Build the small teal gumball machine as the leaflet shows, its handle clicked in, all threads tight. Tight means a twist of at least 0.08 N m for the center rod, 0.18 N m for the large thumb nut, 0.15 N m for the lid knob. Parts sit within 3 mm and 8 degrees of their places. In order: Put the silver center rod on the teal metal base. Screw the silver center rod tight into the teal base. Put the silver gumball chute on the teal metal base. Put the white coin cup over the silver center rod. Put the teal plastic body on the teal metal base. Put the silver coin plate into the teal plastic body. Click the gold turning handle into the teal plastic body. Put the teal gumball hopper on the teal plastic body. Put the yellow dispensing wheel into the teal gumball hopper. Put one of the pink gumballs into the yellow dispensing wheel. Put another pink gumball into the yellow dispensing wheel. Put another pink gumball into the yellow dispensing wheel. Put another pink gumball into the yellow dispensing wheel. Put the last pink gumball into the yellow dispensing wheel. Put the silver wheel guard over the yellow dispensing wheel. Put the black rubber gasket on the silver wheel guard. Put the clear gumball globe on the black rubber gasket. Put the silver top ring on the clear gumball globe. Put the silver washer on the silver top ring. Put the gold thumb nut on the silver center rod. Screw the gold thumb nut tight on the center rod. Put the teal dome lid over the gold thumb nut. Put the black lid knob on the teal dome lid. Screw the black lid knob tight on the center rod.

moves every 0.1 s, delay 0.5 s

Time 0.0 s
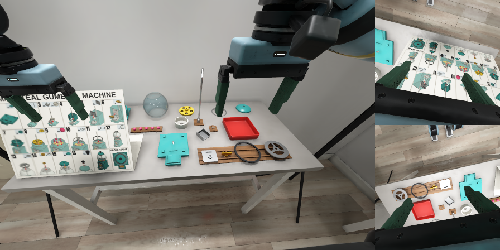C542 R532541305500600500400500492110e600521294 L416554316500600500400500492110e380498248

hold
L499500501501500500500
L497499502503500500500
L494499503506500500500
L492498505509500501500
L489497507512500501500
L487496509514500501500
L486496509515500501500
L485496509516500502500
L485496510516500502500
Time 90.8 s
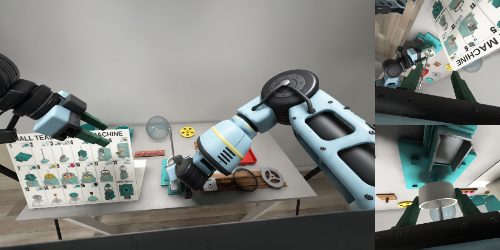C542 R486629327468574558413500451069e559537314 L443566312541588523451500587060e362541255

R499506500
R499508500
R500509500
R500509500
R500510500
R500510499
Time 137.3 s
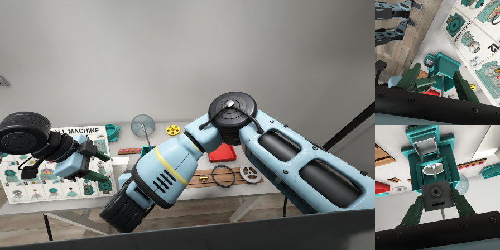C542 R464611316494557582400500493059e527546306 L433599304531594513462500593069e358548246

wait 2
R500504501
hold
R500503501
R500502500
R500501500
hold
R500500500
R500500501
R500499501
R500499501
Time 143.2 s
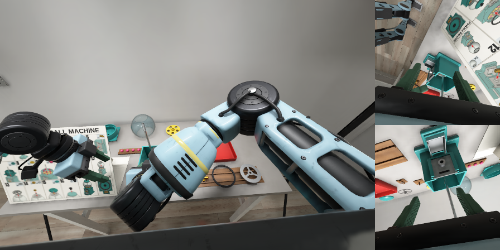C542 R477604314490570571401492493078e546540312 L433599304531594513462500593069e358548246

R530494516487504505500 L514504494499493502500
R525495517487506504500 L518506493498490502503
R521496518487509503500 L524507491497487503500e509498525
R517496518488512502494 L528508490497486504494
R516497518488513502500 L529508489498485504500
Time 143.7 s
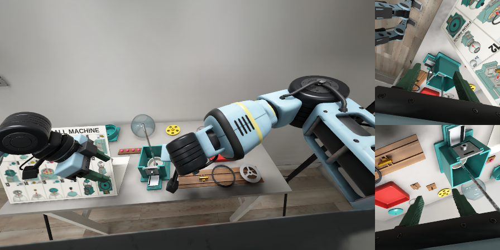C542 R495600322482584551402480497057e581540312 L434599304531594513460500592069e359548247

R516497518489513502500 L529509489498484503493
R515498517489513502500 L530510490497484503500
R514497517488513502495 L530511491496485503500
R514497518488513502500 L531512495496485503500
R514497518489513501497 L532514499496485503500e537506538
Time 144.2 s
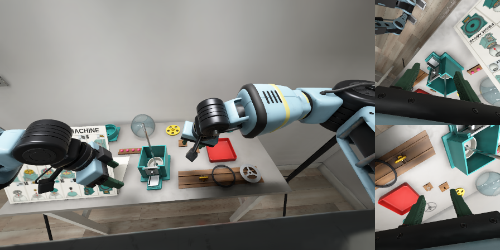C542 R507597331482593533405475519052e594540308 L446603299522596515441501581072e365548261

R514496518489513501500 L532516501496485502500
R513495517489513502497 L533517502495485502496
R513498516489513502500 L534518503495485502500
R514497517489512502497 L534517503496485502500
R514496517489512502500 L534517503496485502500
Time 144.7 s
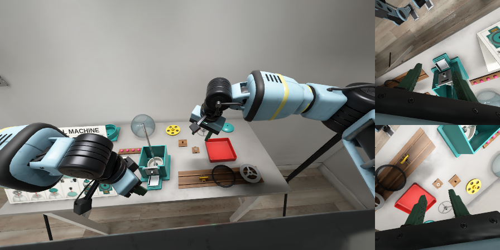C542 R515596341485598515414479547044e597541307 L463609295512598514420501560065e382552283

R513496517489513502500 L535517505495486502500e541512517
R511496515490511501500 L534516508495487501500
R510497513492509501497 L534514512494487501497
R507497509495507501500 L535512517493488501507
R505499505497504500500 L535511520493490500500
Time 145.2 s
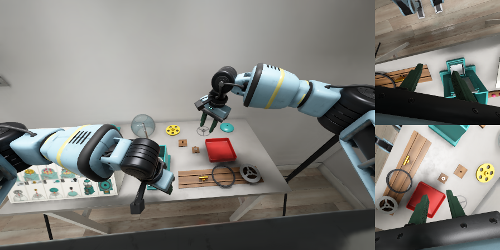C542 R523594351483598498429489569038e596543308 L482619296504600508406501535061e405560297

R502499503498502500500 L535510522493490500500
L534509523493490500500
R500500500 L531508521494492500500
L526507518495493500503
L519505513496495500500e522500499
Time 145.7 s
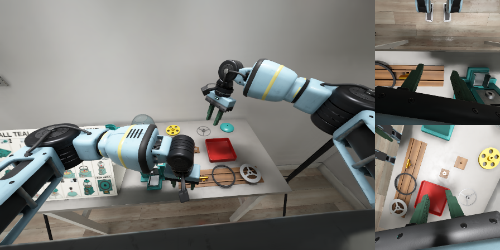C542 R528592357479597486442499582035e593543309 L501626303500600496401500511058e426566302

L511503508498497499495
R500500500 L505501504
hold
L500500501500500500500
hold
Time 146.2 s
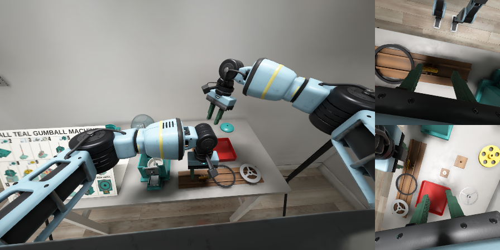C542 R529592358479597485443500582035e593543309 L518631314501599484400500495061e444569302

hold
hold
L500505499
L500510499
L500514498
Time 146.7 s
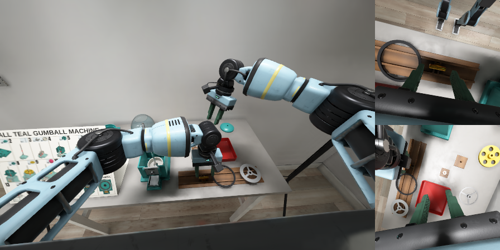C542 R529592358479597485443500582035e593543309 L520631315501598482400500493056e446569302

L500515498
L500514498
L500512498
L500507499
hold
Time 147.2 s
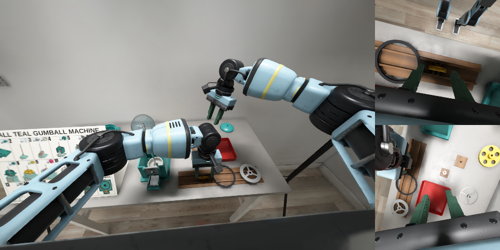C542 R529592358479597485443500582035e593543309 L520635315502598482400500493056e446571301

hold
L500500500500500500460
L500500500500500500460
L500500500500500500460
L501500500500500500490
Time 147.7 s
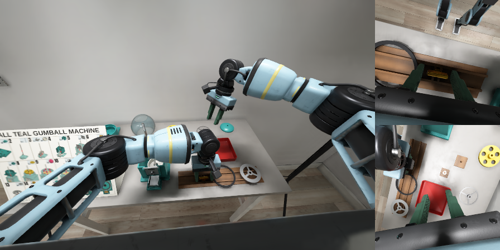C542 R529592358479597485443500582035e593543309 L520640314502598482400500493056e446574300

L501500500500500500490
L501500500500500500490
hold
hold
hold
hold
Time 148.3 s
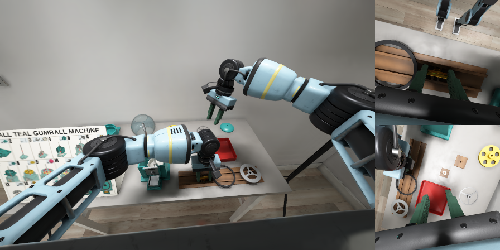C542 R529592358479597485443500582035e593543309 L520640314501598482400500493041e447574300

Le499506498
Le499518494
Le500526490
Le502528487
Le505528485
Le507528484
Le508527483
Le510525482
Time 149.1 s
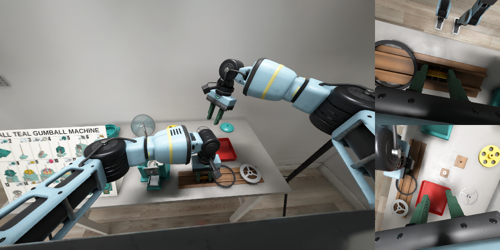C542 R529592358479597485443500582035e593543309 L520640314501598482400500493041e447580298

Le512523482
Le514521481
Le515519480
L501498499e513514484
L500492499501500499500
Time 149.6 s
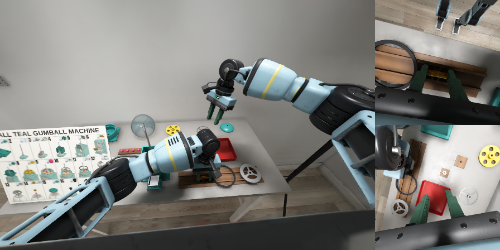C542 R529592358479597485443500582035e593543309 L520640314501598482400500493041e451594289

L499486498502500500500e493497505
L495482497505500500500e485492511
L490482496508500501500e479493510
L485485495511500501500e475495508
L483490494513500501500e472496507
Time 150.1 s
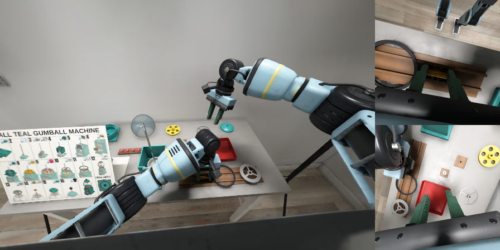C542 R529592358479597485443500582035e593543309 L519639314501598482400500493041e456603282

L481493493514500501500e470495507
L481495493514500501500e471493507
L481495494515500501500e473490507
L482495494515500502500e476489506
L482495494515500502500
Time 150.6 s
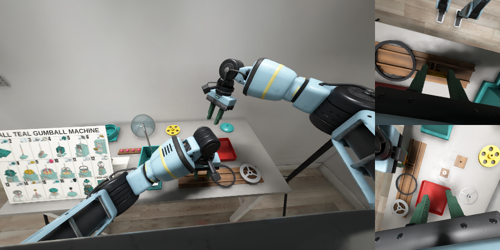C542 R529592358479597485443500582035e593543309 L515631312500600498400500493041e444599287

L481495494515500501500
L481494494515500501500
R499500499 L481494495515500502500
R497502497500501501500 L481495496516500502500
R494504495499503503500 L481496496516500501500e484496499
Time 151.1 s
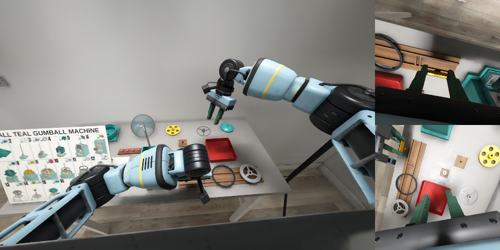C542 R529592358479597485443500582035e593543309 L503628308498596529400500493041e430595290

R490508491498505505500 L481497496516500501500
R486511487498506507500 L481499497515499502500
R482513484497508509500e511510496 L481500497515499502500
R479514482496509510500 L481501498516500501500
R478516481496509510500 L482501498515501501500
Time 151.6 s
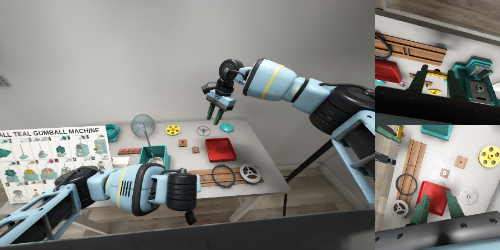C542 R528593357477596485444500583035e594544309 L494625305496584554400500493041e420594288

R478515481497510510500 L482501498515500501500e482520476
R478515480497510510500 L481501498516500502500e479527468
R478515480496510511500 L480501496516500502500e479518473
R478515481496510511500 L480500497516500501500e480510478
R479514483496510510500 L481500498516500501500e481508479
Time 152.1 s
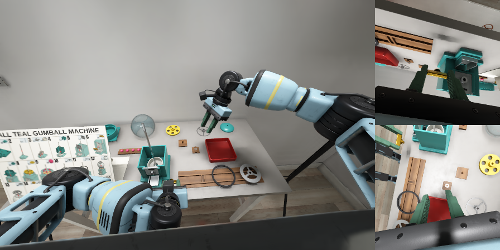C542 R517600348459590484458497591035e599551307 L482625304495563578400500493041e412594286

R478515483496509510500 L482501498515500502500e482507478
R479514483497509510500 L483501500514500501500e483505479
R483512485497508509500 L486501503512500501500
R487510488497506507500 L490502506509500501500e489500488
R491507492498504505500 L494502509505500500500
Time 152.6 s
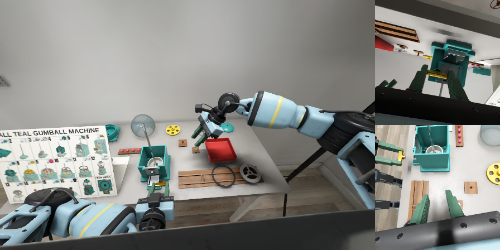C542 R506607338442580488476497597035e604560303 L473625302494540592400500493041e401603272

R494504494499503503500 L496503508502500500500e494501493
R497503497
hold
hold
L500500500
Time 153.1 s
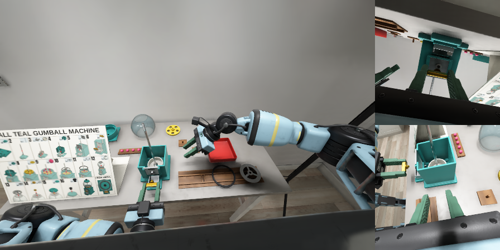C542 R497614331429570493490500599035e605567301 L465626304493519598400499493041e394604264

R499500501
R495499503500500499500
R490499506501500496503
R482498511501500493500
R475497515501501491497
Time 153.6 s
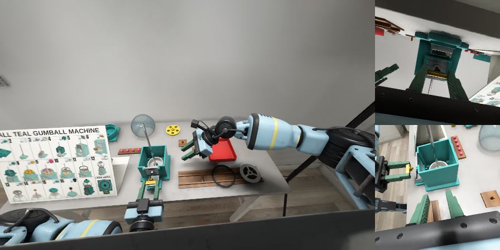C542 R496615330427568494492500600035e605567301 L465626305493518598400499493041e393604263

R469496518501501489500
R465496519501500488494 L500500501
R462502517501500489500 L500500503e499501497
R463510514501501491497 L499500504
R466517509501501493500 L499500505e497502494
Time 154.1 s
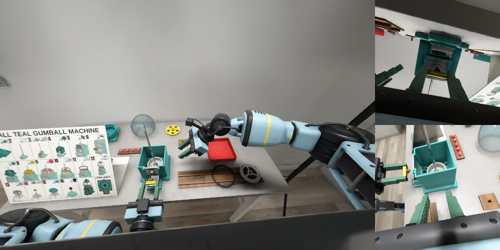C542 R488614334434575495492500600035e595564307 L465626305493518598400499493041e393604263

R472520506501501496500 L500500507
R480519502 L500500506
R488514500 L500500505
R495507500
R499502500500500500500
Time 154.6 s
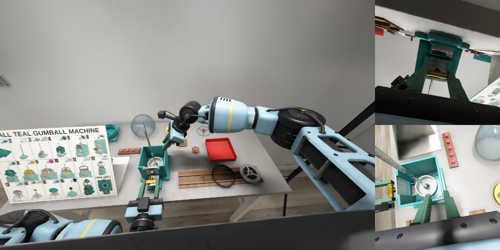C542 R470616342448585496493500600026e567560314 L465626307493518598400500493041e393605262

hold
hold
R500500500500500500474
hold
hold
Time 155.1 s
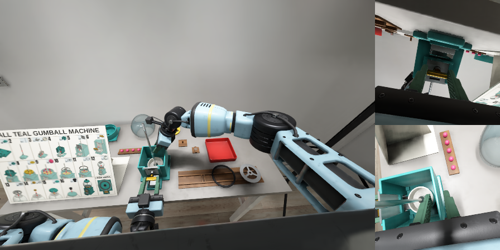C542 R462623343450586497493500600026e559563313 L464626309493518598400499493041e392604262

hold
hold
hold
hold
hold
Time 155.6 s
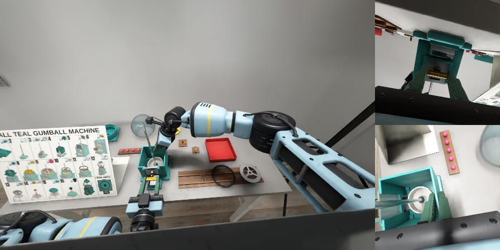C542 R462623343450587497493500600005e559563313 L464626309493518598400499493041e392605262

L500500501
L500500502
L500500503
L499500504
L499499504
L500500504
L500500503
L500500502
L500500502
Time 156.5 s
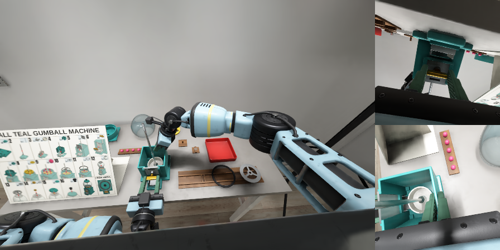C542 R462623343450587497493500600005e559563313 L464626311493518598400499493041e392604262

hold
hold
L500500502
hold
L500500503
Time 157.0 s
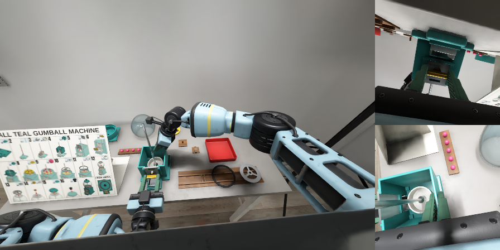C542 R462623343450587497493500600005e559563313 L464626312493518598400499493041e392604262

hold
R500500498 L500500504
hold
hold
L500500505
hold
L499500506
hold
R500500497 L499500507
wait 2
L500499506
L500499505
R500500498 L500499503
L500500501
R499500499 L500500499
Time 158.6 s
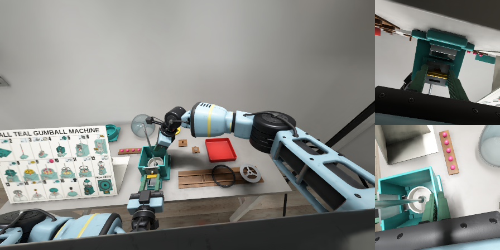C542 R463623343450586497493500600005e560563313 L464626312493518598400499493041e392604262

L500500497
R500500500 L500499496
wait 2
L500500499
L500500500
hold
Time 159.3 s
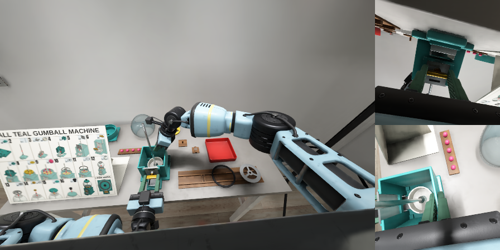C542 R462623343450587496493500600005e559563313 L464626311493518598400499493041e392604262

R500500501500500500520 L500500500500500500515
hold
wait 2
R500499500 L500499499
R502496500 L500499496
R504492500 L501500492
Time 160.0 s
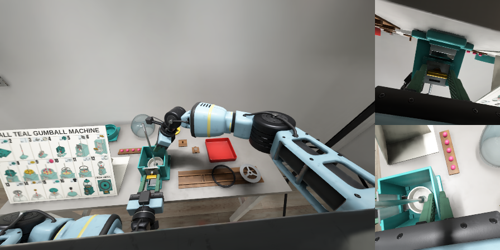C542 R462623343450586497493500600025e559563313 L464626311493518598400499493056e392604262

R508487500 L503500488499500500500e501507491
R512482500 L505498486497501500500e502510487
R518477501500500501500 L508496488494501500500
R522475501500501502504 L511495491491501500503
R527475502500502503500e532485499 L515493497488502500500
R532478501500502504500 L517493502486503500494
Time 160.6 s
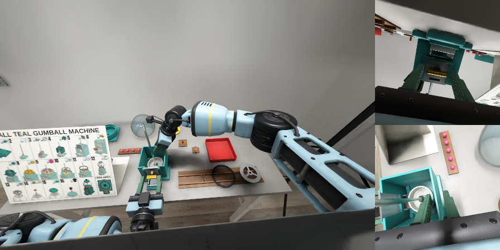C542 R464621343450586496493500600025e562561313 L465626309493518598400499493056e392606260

R536479501500503505500 L518492504485503499500
R538480500499504505500 L519492503484503499500
R538479500499503506500 L518491503484503500500
R539479500500503506500 L518491503485503500500
R539479500500504506500 L518491503485502500500e523499519
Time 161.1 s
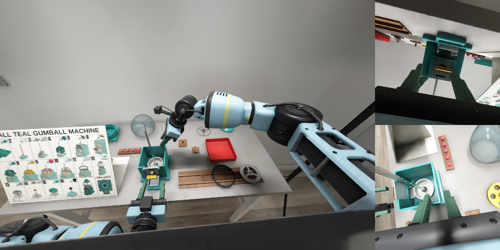C542 R476608344447585498495499600029e578554313 L470624304496534594400498496058e397608261

R539479500500504506500 L517490503484503500497
R538480500500503506500 L515487503485504500500
R538481499500503506504 L513484504486505501495e518487523
R538480498500504506500 L510479505487506502500e508467537
R537481497500505507497 L507473506488508502500e500458538
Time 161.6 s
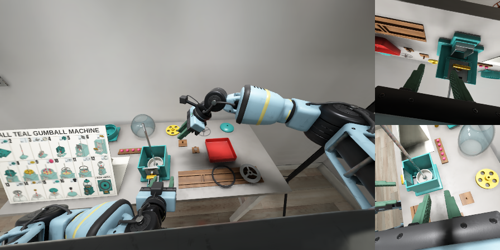C542 R497596344438578502502499600029e601553306 L480619306501560580400499502053e408609269

R536481494501506507500 L503468506489510502500e499460531
R536480492502507508500 L501465507489511502495e497461526
R537478490502507509500 L500463507489511503500e495455524
R538478489502507509500 L500461507489511503500e493450521
R537479490502507508500 L498462508490512502500e489449516
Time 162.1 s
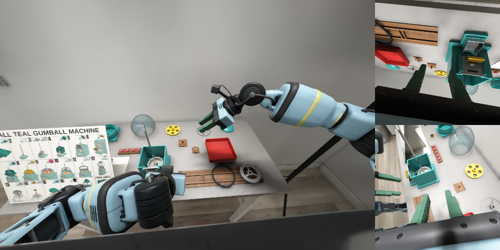C542 R518585343430571508510499599032e621552292 L487610308506579561401499512048e415597285

R536479490502508508500 L496463509491512502495e486450511
R536479489503508509500 L492464512493511501500e483452505
R537478489503507509500 L489465514496511500497e478454499
R537480489502507509500 L483467516499511500500e472457492
R536480490502507509500 L479468519502511499497
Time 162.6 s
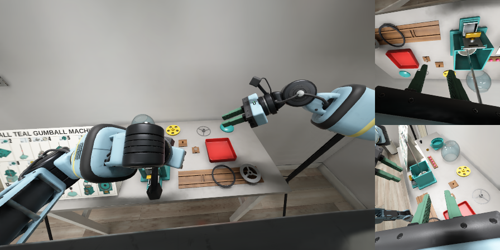C542 R538574338421558520524498597030e637551271 L488589313513590542405498533043e411572297

R533481491502507508500 L477469521503511498500e476484488
R528485492502506506500 L475473521503511497500
R520488494502504505500 L473478521504510497500
R513492497501502503500 L470485521505509496500
R507496499500501501500 L466492521506509495500
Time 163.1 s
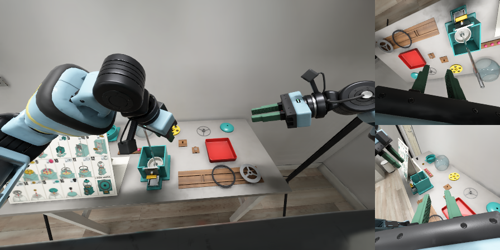C542 R559562332417543535538499592030e646547246 L482570320520593532415500552032e399549295

L463498520506508495503
L466501518505507495500
L471501515505505495500
L478500510504504497496
L486500506502503498500
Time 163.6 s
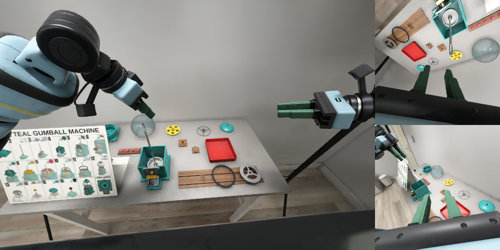C542 R571555329417534543546500589030e647544234 L465558333534588534428501569032e386549286

L494500504501501499500
hold
L500500500
hold
hold
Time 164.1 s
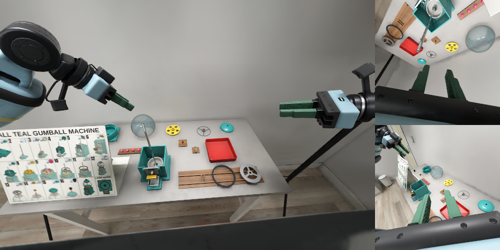C542 R571555329417534543546500589030e647544234 L451558339543582537435500576031e377554278

hold
Le497494497
L501500500e494485494
Le492480492
Le492479491
Le493479491
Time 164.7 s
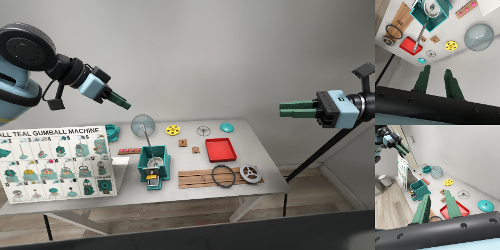C542 R571555329417534543546500589030e647544234 L450558340544582537435500576031e377554277

Le494479491
Le495479492
Le496479492
Le498480492
Le499480492
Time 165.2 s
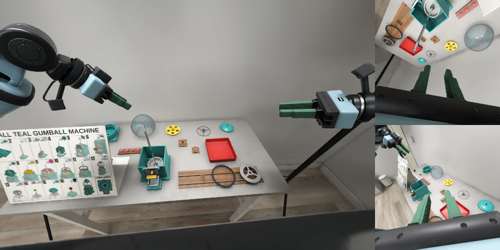C542 R571555329417534543546500589030e647545235 L451558340543582537435500576031e373544274

Le499480492
Le500481493
Le501480493
Le502479493
Le502481494
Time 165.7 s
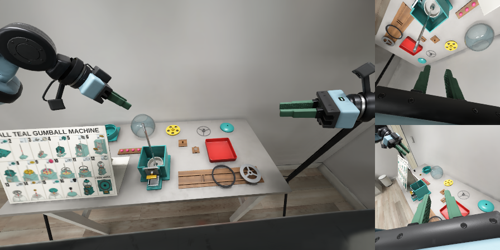C542 R571555329417534543546499589030e647545235 L451558340544582537435500576031e372533270

hold
hold
hold
hold
hold
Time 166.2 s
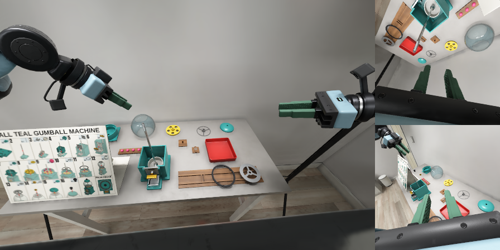C542 R571555329417534543546500589030e647545235 L451558340544582537435500576031e372522266

hold
B500501499
B500504498
B500507496
B499511494
B499514493
B499517491
